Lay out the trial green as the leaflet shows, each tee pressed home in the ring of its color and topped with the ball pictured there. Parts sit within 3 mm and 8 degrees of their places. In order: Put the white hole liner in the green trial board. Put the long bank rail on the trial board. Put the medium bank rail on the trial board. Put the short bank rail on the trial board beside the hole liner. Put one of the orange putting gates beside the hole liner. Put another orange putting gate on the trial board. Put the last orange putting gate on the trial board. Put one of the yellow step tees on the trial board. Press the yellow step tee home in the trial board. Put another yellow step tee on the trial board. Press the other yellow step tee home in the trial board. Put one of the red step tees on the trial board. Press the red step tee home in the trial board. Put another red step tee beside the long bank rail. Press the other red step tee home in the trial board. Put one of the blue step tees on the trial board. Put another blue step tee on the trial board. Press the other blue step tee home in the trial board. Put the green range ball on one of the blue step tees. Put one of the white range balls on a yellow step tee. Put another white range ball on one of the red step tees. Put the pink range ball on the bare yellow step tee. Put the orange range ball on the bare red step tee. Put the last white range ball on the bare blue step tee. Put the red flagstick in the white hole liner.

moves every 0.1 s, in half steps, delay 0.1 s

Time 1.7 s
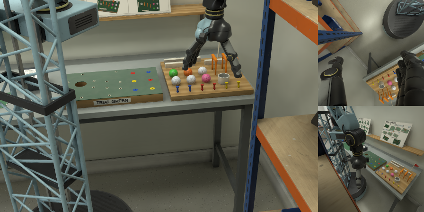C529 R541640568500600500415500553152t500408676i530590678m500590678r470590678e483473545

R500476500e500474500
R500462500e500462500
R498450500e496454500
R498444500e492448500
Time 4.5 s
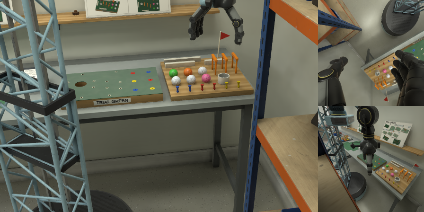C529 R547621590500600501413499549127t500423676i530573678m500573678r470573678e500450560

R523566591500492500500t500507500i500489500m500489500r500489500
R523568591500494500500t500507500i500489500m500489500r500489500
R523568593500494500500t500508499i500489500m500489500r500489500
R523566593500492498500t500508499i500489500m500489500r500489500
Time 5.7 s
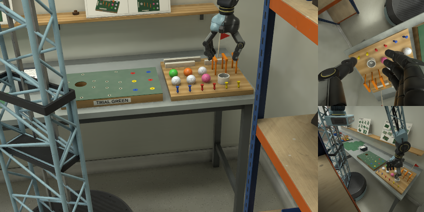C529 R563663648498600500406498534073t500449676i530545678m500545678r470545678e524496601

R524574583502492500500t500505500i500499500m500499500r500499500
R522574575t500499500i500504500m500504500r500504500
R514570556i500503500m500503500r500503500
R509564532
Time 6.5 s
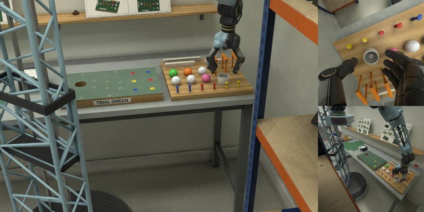C529 R567686665497600501405497531072t500451676i530546678m500546678r470546678e525523613

hold
hold
hold
hold
hold
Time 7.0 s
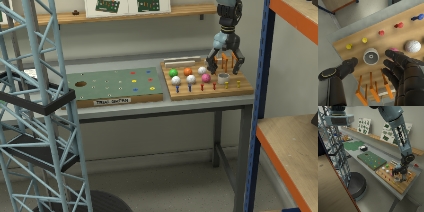C529 R567686665498600501405497531072t500451676i530546678m500546678r470546678e525523613

R498506500
R498516502
R498528502
R500532500t500502500i500498500m500498500r500498500
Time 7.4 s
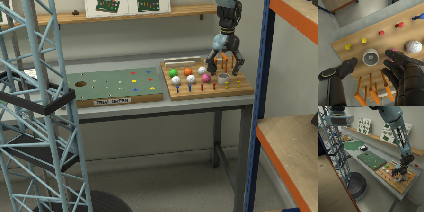C529 R567689665497600501405497531072t500451676i530546678m500546678r470546678e525524613

R498528498t500505500i500495500m500495500r500495500
R498518500t500509500i500492500m500492500r500492500
R500508502500500498500t500511500i500489500m500489500r500489500
Rt500512500i500489500m500489500r500489500
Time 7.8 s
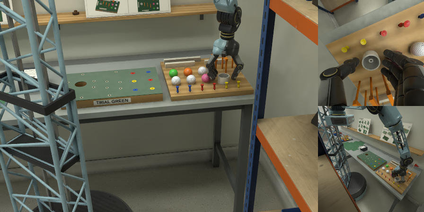C529 R567694665498600501405497531057t500458676i530539678m500539678r470539678e525530614

R500500500t500503500i500498500m500498500r500498500
Ri500500501m500500501r500500501
Rt500499500i500498500r500498500
Rt500504500i500498500m500498500r500498500
Rt500509498i500496499m500495499r500496499
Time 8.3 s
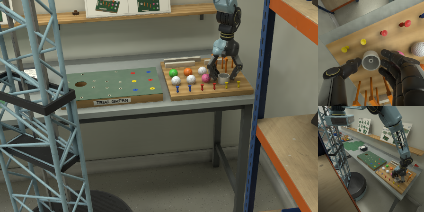C529 R567694665498600501405498531050t500462676i530534678m500536679r470534678e525530614

Rt500515497i500494499m500492498r500494499
Ri500494499r500494499
Rt500512497i500494499m500489498r500494499
Ri500496499m500486497r500496499
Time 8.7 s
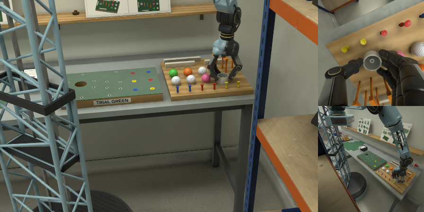C529 R567694665498600501405498531046t500468675i530528677m500538679r470528677e525530614

Rt500508498m500488498
R500498500t500504499i500501500m500490498r500501500
R500488500t500503500i500502501m500491499r500502501
R496474500t500502500i500503501r500503501
R488454500
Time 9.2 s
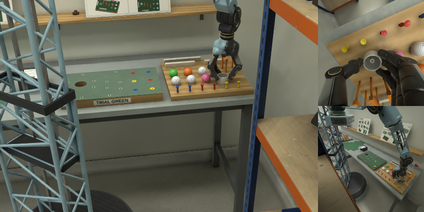C529 R567693665498600501405498531047t500468675i530527677m500538679r470527677e525529614

R472438499t500503499
R446440498t500502499i500502500m500493498r500502500
R424452498e490424514
R428470500500504502500t500504499i500501500m500492498r500501500
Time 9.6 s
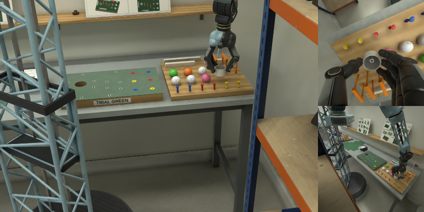C529 R561682664499600501405498531047t500466676i530529677m500537679r470529677e524515615

R442484500500510502500t500507499i500498500m500491499r500498500
R442492498498520502500t500511497i500496499m500490498r500496499
R428496500498528502500t500512497m500489498
R408496501500530500500t500510498m500490499
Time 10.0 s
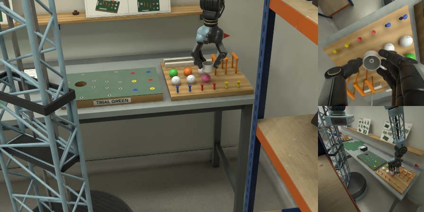C529 R547678664498600501407498538047t500466676i530528677m500536679r470528677e521505621

R392498501500528500500t500507498i500500501m500491498r500500501
R386498499498524502500t500505499i500501501m500491498r500501501
R386500499498522502500t500503500i500502501r500502501
R386502497498522502500t500502500i500502500m500492499r500502500
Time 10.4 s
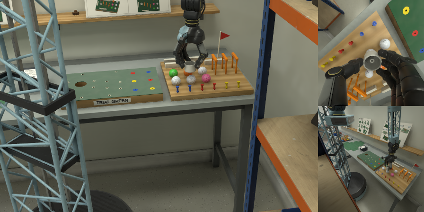C529 R526678664499600502417498556046t500468675i530527677m500538679r470527677e513496637

R386504497498522500500t500501500i500503500m500493499r500503500
R386504499498522500500
R386502501500522500500m500494499
R386500499500522500500t500503499m500493498
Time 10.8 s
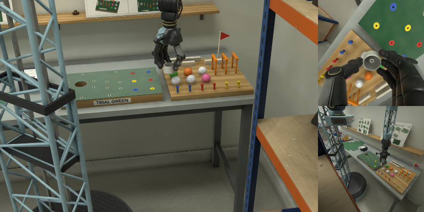C529 R500678664499600502429498570047t500466676i530530678m500537679r470530678e495493663

R386500499498522500500t500505499i500499500m500492498r500499500
R386500499498522500500t500506499m500491499
R386502499500522500500t500507498i500498500m500491499r500498500
R388500497500522500500e432512556
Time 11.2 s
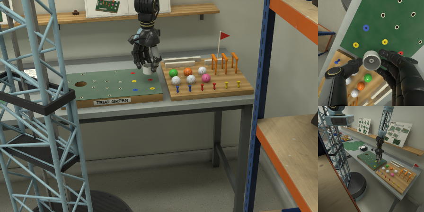C529 R479678664499600502440498580047t500466676i530529678m500536678r470529678e482494676

R388500497500522502500t500506499m500493499e433512552
R388500499500520502500t500504499i500501500r500501500e431514550
R386500501500520500500t500503499m500493498e425516550
R386500501500522500500t500502499m500494498
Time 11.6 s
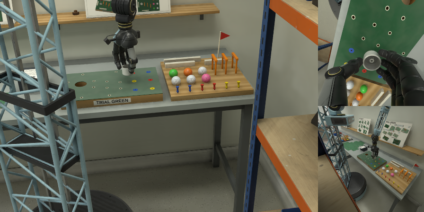C529 R453678663499600502455498589047t500466676i530528678m500537679r470528678e463498690

R388502501500524500500i500501500r500501500
R388502501500526500500t500505499m500493499
R392504499500530500500t500508499i500498500m500491499r500498500
R410504497500530502500t500511497i500497499m500490498r500497499
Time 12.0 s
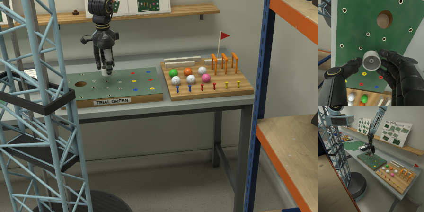C529 R432679663500600502469498595047t500465676i530529678m500536678r470529678e450501697

R430506498500526502500t500510498
R430510498500516502500t500508498i500499500m500491498r500499500
R420516498t500505499m500491498
R424526500t500504500i500501501m500492499r500501501
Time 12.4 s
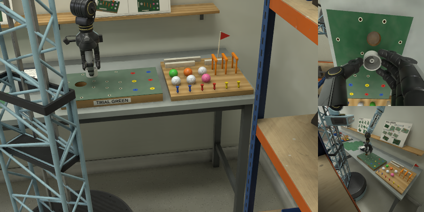C529 R413681663500600502488498599046t500467676i530527677m500537679r470527677e436507703

R440534500t500503500i500502501r500502501e449544519
R468534499t500502499i500502500m500493498e476540511
R490528500t500502499m500494499r500502500e498532504
R498516500e504520500
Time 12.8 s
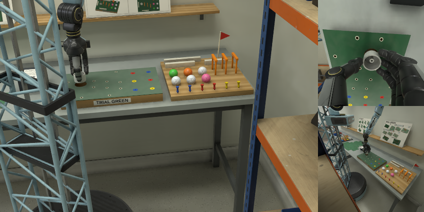C529 R403686663500600502487498599047t500466676i530529678m500537679r470528678e429513706

Ri500501500m500494499e502506500
Rt500506499i500499500m500492499r500499500
Rt500508498m500491498r500498499
Ri500498499
Ri500499500
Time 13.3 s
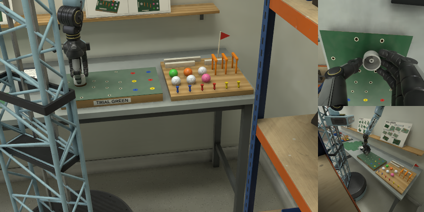C529 R402688663500600502487498599047t500466676i530529677m500536679r470528677e429516706

Rt500506499m500492499
R500500500500502498500
hold
R500500500500500500500t500505499
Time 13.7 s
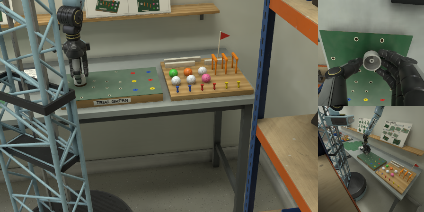C529 R403689663500600502488498599047t500467676i530528677m500537679r470528677e429516706

Rt500504499i500501500m500492498r500501500
Rt500503499
Rm500493499r500501501
R500500498502500500500m500493499
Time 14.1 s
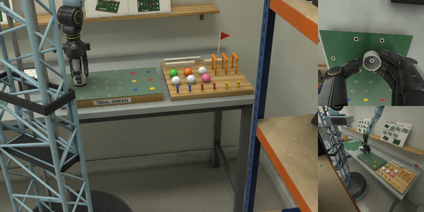C529 R403689663500600502488498599047t500466676i530529677m500536679r470528677e429516706

R502500498504500500500t500506499i500499500m500491498r500499500
R502500496504500500500
R502502498504500500500
R500506498m500492499
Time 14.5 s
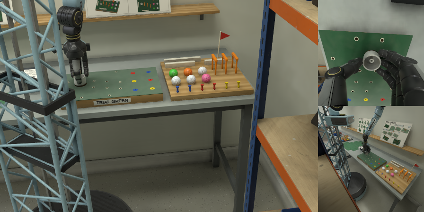C529 R403689662500600504488496599047t500466676i530528677m500536679r470528677e430517706

R502508500t500505499m500493499
R502510502i500501500r500501500
R500510500t500504499
R500510500
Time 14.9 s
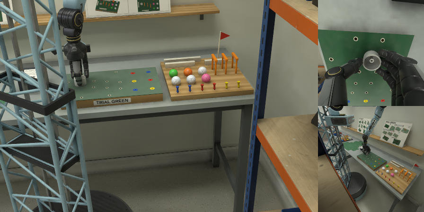C529 R403691662500600505488495599047t500466676i530528677m500537679r470529677e431519706

R500510498
R500510500m500492498
R500510500t500505499m500491498
hold
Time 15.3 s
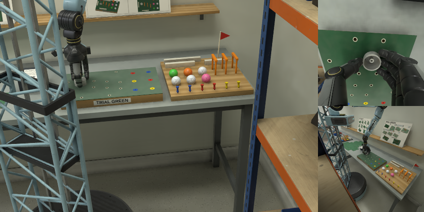C529 R403693662500600505488495599047t500466676i530529677m500536679r470529677e431522706

Rr500499500
Rm500492499
R500500500
Rt500504499m500494499
R500498500t500501500m500498500
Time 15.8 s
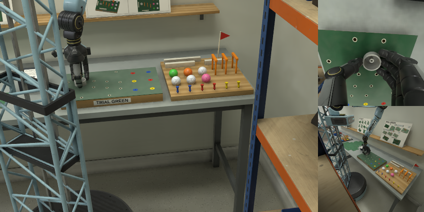C529 R403693662500600505488495599047t500466676i530529677m500536679r470528677e431522706

Rt500499500m500500499r500501500
Ri500501500m500501500
Rt500499500i500502500r500502500
Rt500499500i500502500m500501500r500502500
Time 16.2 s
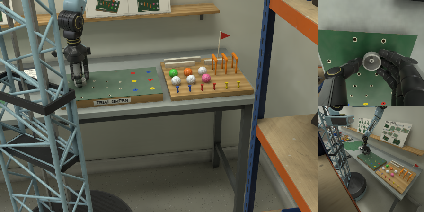C529 R403693662500600505488495599049t500465676i530529677m500538679r470529677e431522706

R500496500t500496500i500504500m500503500r500504500
R500488500t500493499i500509500m500506499r500509500
R504476502t500491500i500511501m500507500r500511501e516478494
R524468511m500504500e528460491
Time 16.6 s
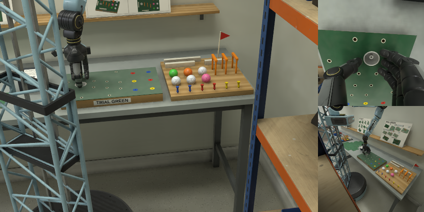C529 R403691662500600505488495599058t500460676i530535678m500542678r470535677e432519706

R549464523t500496500i500505500r500505500e540444485
R577470540m500499500e555440478
R593478549m500498500e561442474
R603488553m500498499r500501500
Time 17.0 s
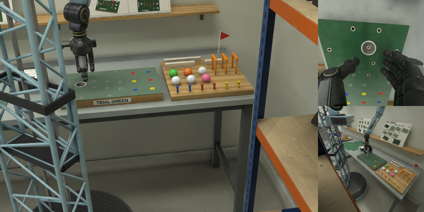C529 R414685669500600505488495599066t500455676i530542678m500544679r470542678e442508701

R603492555498500500500
R603496555
R603496555498500500500t500502500i500498500m500498500r500499500
R604498555t500505500i500495500m500495500r500495500
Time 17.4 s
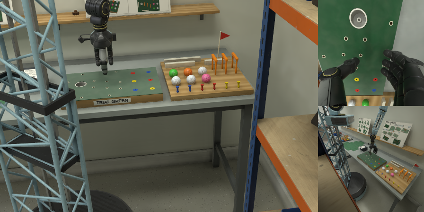C529 R433684678500600504488496599064t500455676i530542678m500542678r470542678e451502697

R604496557498500500500t500509500i500492500m500492500r500492500
R602498555t500511500i500490500m500490500r500489500
R601496555t500512500i500489500m500489500r500488500
R601498553t500504500i500498500m500498500r500498500
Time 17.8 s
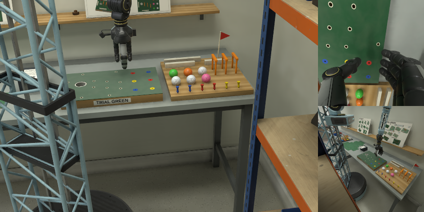C529 R454683690500600502488498599050t500462676i530535678m500535678r470535678e461498692

R603498553t500508498i500496499m500496499r500497499
R603498553498502500500t500501500i500499500m500499500r500499500
R601498555t500504500i500496500m500496500r500496500
R601498555t500503501i500496501m500496501
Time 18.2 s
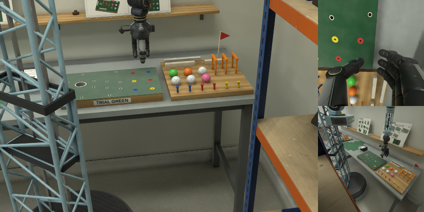C529 R478683703500600501488499599036t500470675i530529678m500529678r470529678e472499686

R603498553500500498500i500496500m500496500r500496500
R603498553t500509498i500496499m500496499r500496499
R601500553498500498500t500519493i500490497m500490497r500490497
R601506555t500501500i500500501m500501500r500501500e520542493
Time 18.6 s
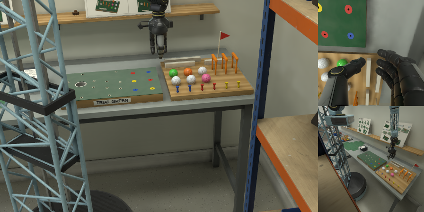C529 R497682712500600501488499599028t500474676i530525678m500525678r470525677e477503683

R597512553t500494502i500502501m500502501r500502501
R579522544r500504502
R559532532
R532536515
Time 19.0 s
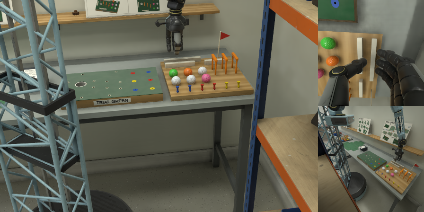C529 R518686724500600499488501599026t500475676i530524678m500524678r470524678e483517681

R510530504
R498518500
R498506500
hold
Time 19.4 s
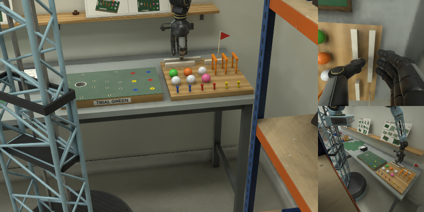C529 R520691725500600500488500599027t500474676i530525678m500524678r470525678e483522680

hold
hold
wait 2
R500506498
R500512498
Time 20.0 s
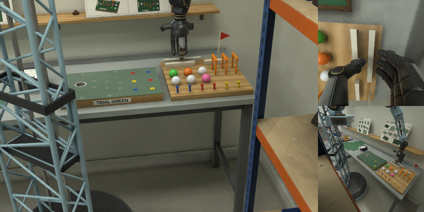C529 R520691725501600500488500599027t500474676i530525678m500524678r470525678e483522680

R500522498
R500526500t500502500i500498500m500499500r500499500
R500524500t500505500i500495500m500496500r500495500
R500516500
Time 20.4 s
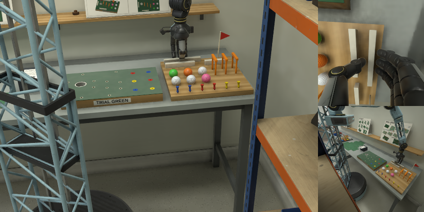C529 R521696725500600500488500599025t500475676i530523678m500523678r470523678e483527680

Rt500505500i500495500m500496500r500495500
Rt500505500i500495500m500496500r500495500
Rt500505500i500495500m500496500r500495500
Rt500499500i500499500m500496500r500499500
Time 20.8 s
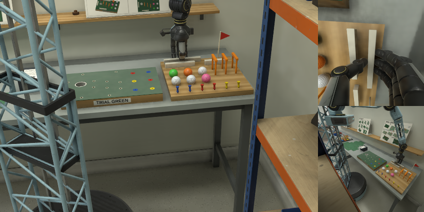C529 R520697725501600500488500599016t500480676i530518678m500519678r470518678e483527680

Rt500501499i500499499m500501500
Rt500509497i500495498m500497499r500496498
Rt500517493i500491497m500494497r500491497
Rt500522490i500488496m500490496r500488496
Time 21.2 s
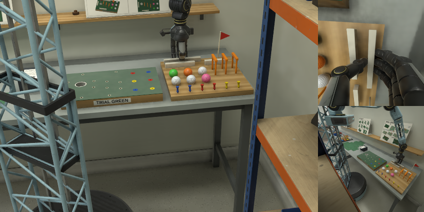C529 R520697725501600500488500599014t500480676i530518678m500518678r470518678e483527680

Rt500520491m500490496
hold
R500498500
R502490500
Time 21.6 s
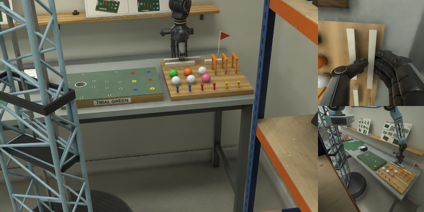C529 R520697725501600500488500599012t500482675i530517678m500518677r470517678e484527680

R500476500
R494458498
R482446493
R452448487
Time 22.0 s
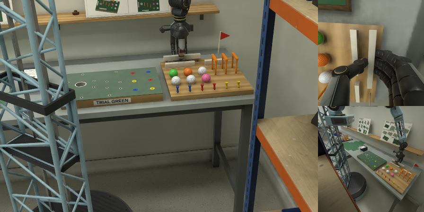C529 R519690724501600500488500599012t500482675i530517678m500518677r470517678e483519680

R425456478
R405466471
R401476467
R399486465
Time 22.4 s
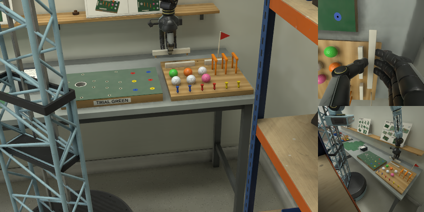C529 R504683720501600500488500599012t500482675i530517678m500518677r470517678e478508683

R397492465
R397496465
R397496465
R397496465498500502500
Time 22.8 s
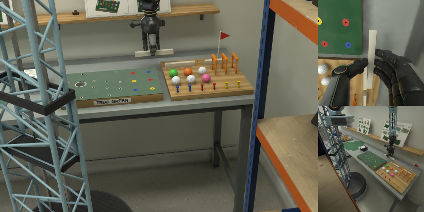C529 R480681712501600500488500599012t500482675i530517678m500518677r470517678e466499689

R397496463
R397496465
R395498465
R395498465498500500500
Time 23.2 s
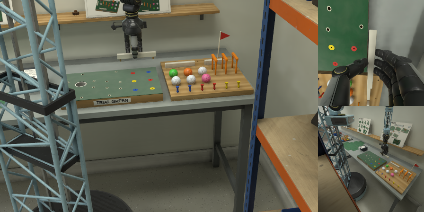C529 R461680705500600500488500599012t500482675i530517678m500518677r470517678e457496693

R395496465
R395496467
R397500465
R399506467
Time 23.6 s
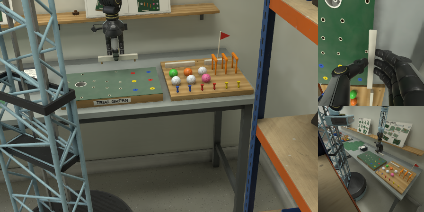C529 R437680697501600499488501599012t500482675i530517678m500518677r470517678e438495700

R403512467
R421524474
R445534480e470540515
R472532489
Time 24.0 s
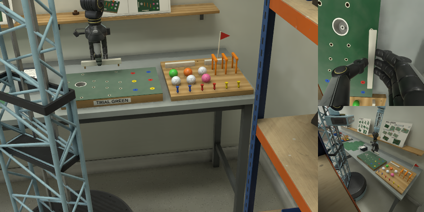C529 R421683692501600499488501599012t500482675i530517678m500518677r470517678e428498703

R492526496
R500514500
hold
hold
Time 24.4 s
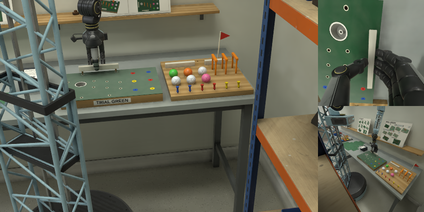C529 R419688691501600499488501599012t500482675i530517678m500518677r470517678e427504705

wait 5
R502502500
R500504500
R500508500
R500510500
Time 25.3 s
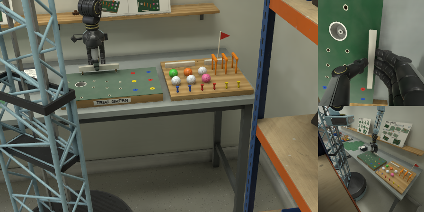C529 R419689691500600499488501599012t500482675i530517678m500518677r470517678e427505705

R500512498
R500510500
R500512498t500518492r500488495
R500512498
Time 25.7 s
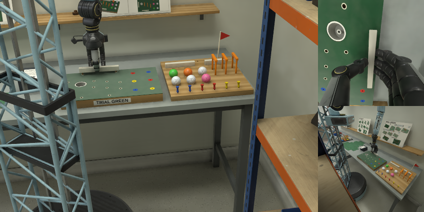C529 R419691691500600499488501599012t500482675i530517678m500518677r470518678e427507705

R500512498
R500508498
R500504498
hold
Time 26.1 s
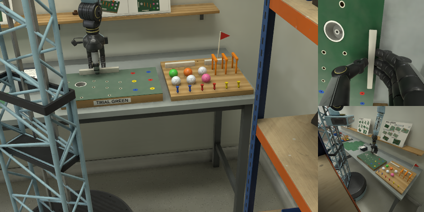C529 R419693691501600499488501599012t500482675i530517678m500518677r470517678e427509706

hold
Rt500509497i500494498m500495499r500494498
R500498498t500499500i500499500m500499500r500499500
Ri500501500m500501500r500501500
hold
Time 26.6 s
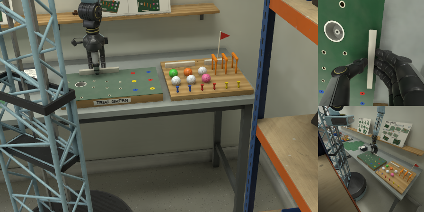C529 R419693691501600499488501599015t500480676i530518678m500518678r470518678e427509706

Rt500500499i500501500m500501500r500501500
Ri500501500m500501500r500501500
R502490500t500495500i500505500m500505500r500505500
R506478500t500492500i500508499m500508500r500507500
